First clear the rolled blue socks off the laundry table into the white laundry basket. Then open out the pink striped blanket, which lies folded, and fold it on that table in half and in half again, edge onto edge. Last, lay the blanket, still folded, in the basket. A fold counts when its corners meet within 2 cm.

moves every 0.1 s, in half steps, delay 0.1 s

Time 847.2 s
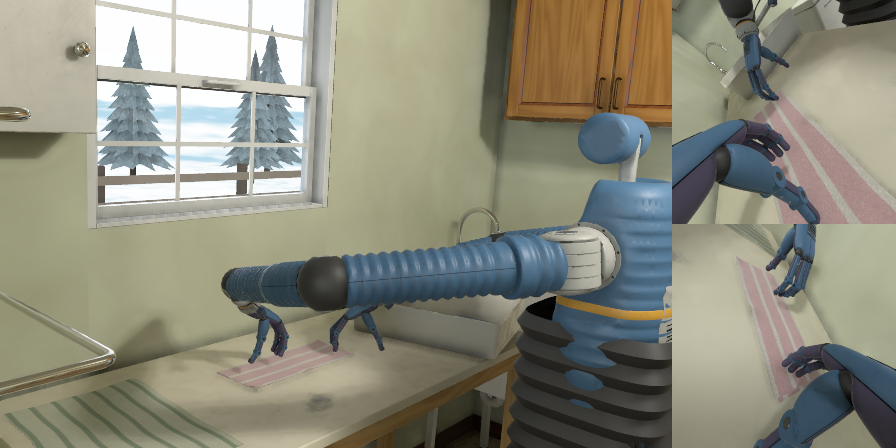C510 R527672713507600499401507510116t515473639i524611642m506611642r489611637e646603785 L463668678498600498433498426085t515508642i523409642m506409642r490408638e504583560

R503518500 L551500554505500497500e495514533
R503510500 L544510546e497516531
L535518536
Ri499500500 L526524525500500500500
L518524519
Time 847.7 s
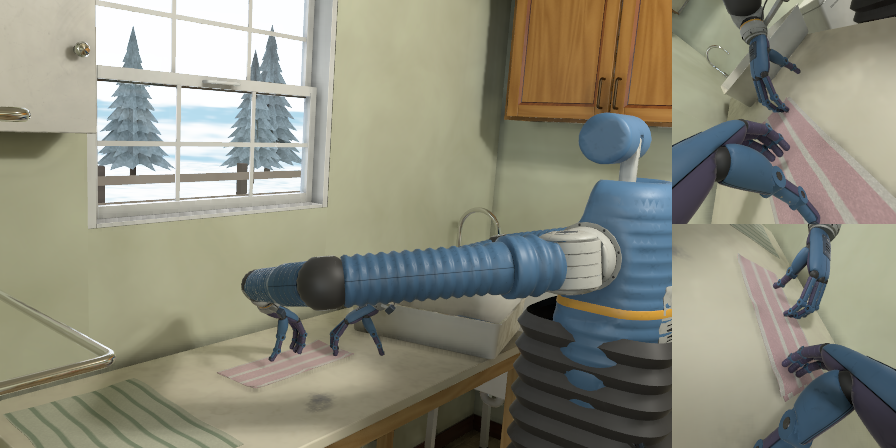C510 R527675712506600499401506510116t515473639i523611642m506611641r489611637e647605784 L474671690500600500433500425085t515508642i523409642m506409642r490408638e503585567

L511522509
Rm501501501 L504520501
hold
L503500500
Rm501501502
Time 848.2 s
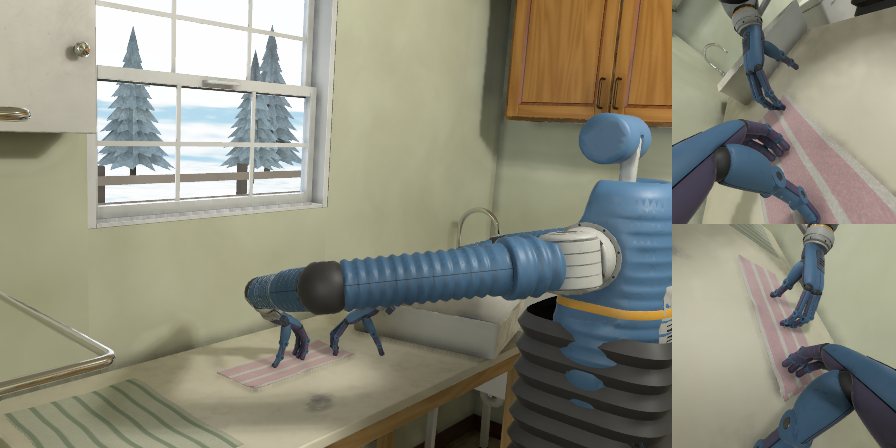C510 R527675712506600499401506510116t515473639i523611642m506611642r489611637e647605784 L476676692500600500433501425085t515509641i523409642m506409642r490408638e503588569

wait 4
Lt499500499
Rm501502500 Li499499500
hold
Lm500499501
Rm500502501
Lt500497500i500502500m500502500r500502500
Rm500503501 L505502504t500493501i500506500m500506500r500505500
L508502507t500491502i500509500m500509500r500509500
L508502507t500495501i500511500m500510500r500510500
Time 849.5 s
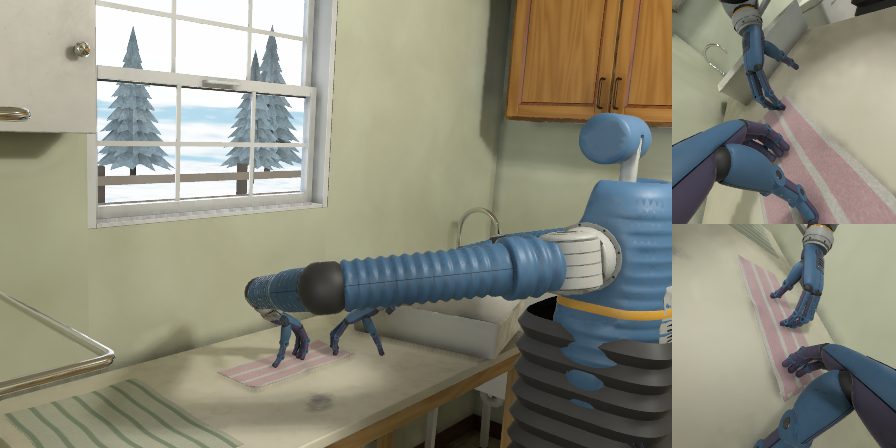C510 R527675712505600499401505510116t515473639i523611642m506611642r489611637e647605784 L476676692501600501433501425081t515506642i523410642m506411642r490410638e503588569

Rm501503500 L509502505t500495501i500505500m500505500r500505500
L507502504t500495501i500505500m500504500r500504500
L507502504499500502500i500504500
L509502505t500495501
Rm501502501 L509502505t500499500i500501500r500501500
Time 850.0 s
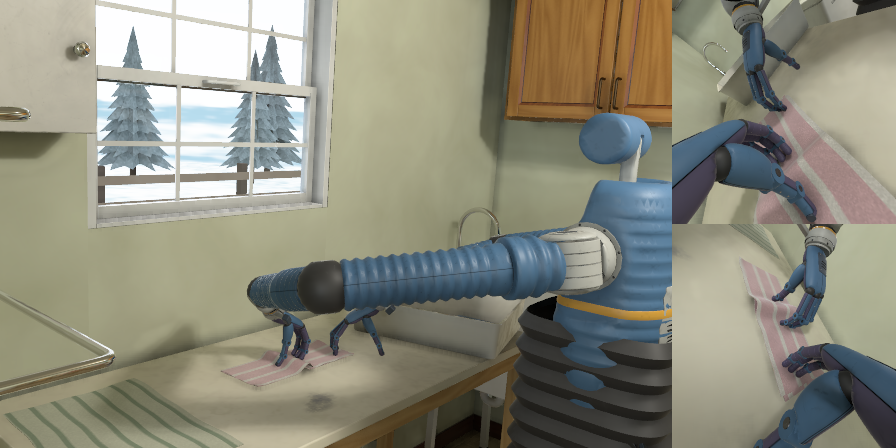C510 R527675712505600499401505510116t515473639i523611642m506612642r489611637e647606784 L477676694500600500434500425067t515501642i523419642m506420642r490420638e503588570

Lt501486502i500507499m500504499r500504500
Lt501474504i499513498m500507499r500506500
Rm500501501 L504500501t501470503i499515497m500508498
L504502501t501478502i499510498m500508499r500506500
Lt501512498i501489503m500494502r500495500
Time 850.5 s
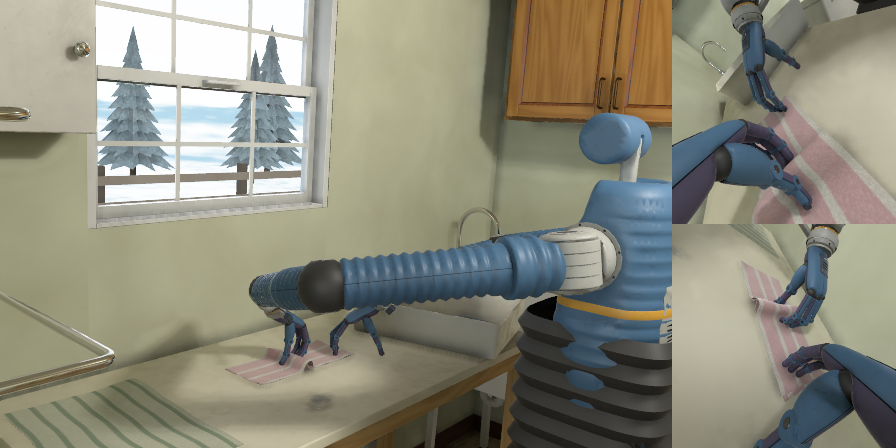C510 R527675712505600499401505510116t515473639i523611642m506611642r489611637e647606784 L478675694499600499434499425041t514486645i522433640m506427641r490425638e503588571

Lt501521497i501486503m500491502
Lt501524496
Lt501516497m500497500
Li500498500
R503496500500500500500 L503496500500500500500t500505498i500498500
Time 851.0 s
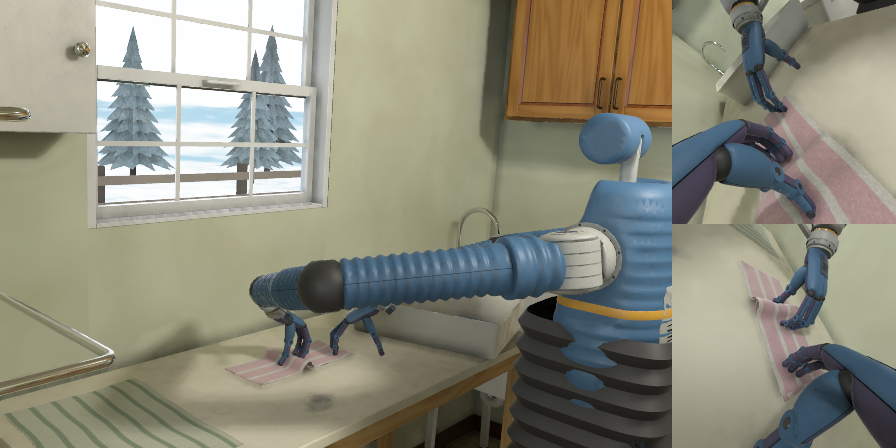C510 R527675712505600499401505510116t515473639i523611642m506611642r489611637e647606784 L478676695499600500433499425064t515501643i523423642m506421642r490421638e503588571

Lt500501499
Lt499497500i500498501
Lt499495501
R503498500 Lt499494501
Rm500500499 Lt499495500i501498500
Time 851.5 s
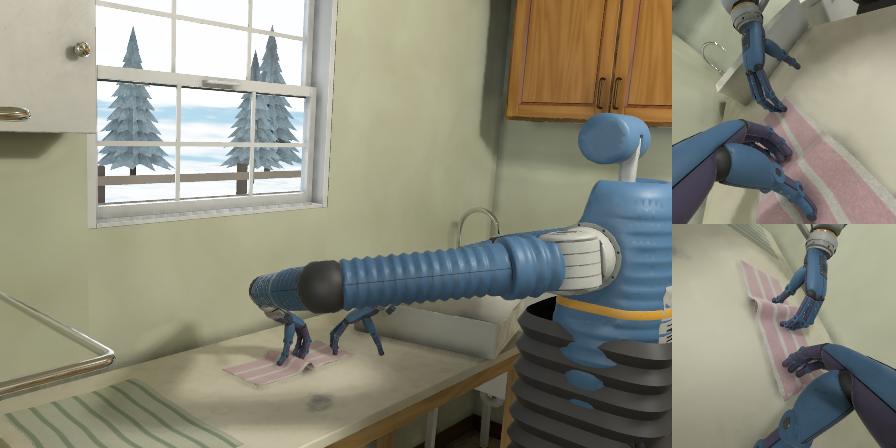C510 R527675712505600500401505510116t515473639i523611642m506612643r489611637e647606785 L478676694500600500433499425065t515501643i523422642m506421642r490420638e503588571

Lt500496500
Lt500497500
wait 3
Lt500501500i499500500
hold
Rm500499501
Lt500501500
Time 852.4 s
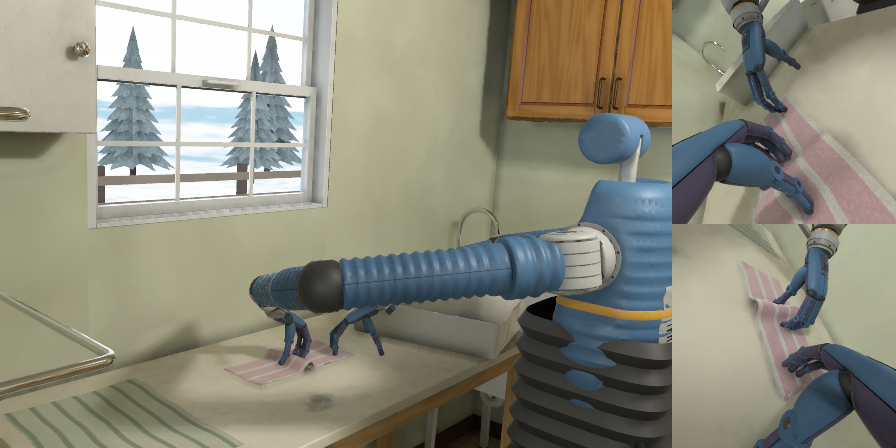C510 R527675712505600499401505510116t515473639i523611642m506612642r489611637e647606785 L478676695499600499433499425060t515495643i523420642m506421642r490420638e503588571

Li500501500
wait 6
Lt501501499
Rm500498500
Li501501500
hold
hold
Lt500503499
hold
hold
Rm501499500 Li499500500
hold
Li499499500
Rm499500500
Rm499500500 Lt500503499
hold
hold
hold
Li501499500
Rm500500501 L503496500
L503492500
hold
